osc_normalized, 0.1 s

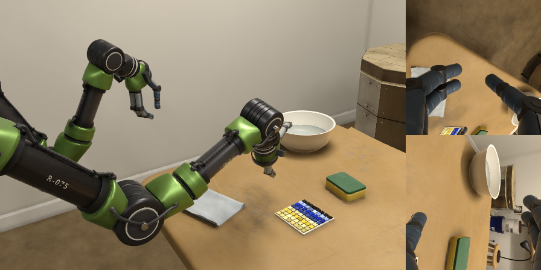R 786 -54 132, 72 55 -43, 41 17 89, 126, tips 0 -72 145, 12 71 146, -12 71 147. L 539 241 213, 28 8 -96, 83 47 29, 30, tips 0 24 146, 12 -23 146, -12 -23 147. Camera 178 -860 656, 39 82 -43, 89 -46 -7

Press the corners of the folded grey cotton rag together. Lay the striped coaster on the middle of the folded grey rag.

[0.045, -0.073, -0.025, 0.093, 0.121, -0.184, -1.00, 0.000, 0.000, 0.000, 0.000, 0.000, 0.000, 0.000, 0.000, 0.000, 0.000, 0.000, 0.000, 0.000, 0.000, 0.000, 0.52, 0.000, 0.000, 0.000, 0.000, 0.000, 0.000, 0.000, 0.000, 0.000]
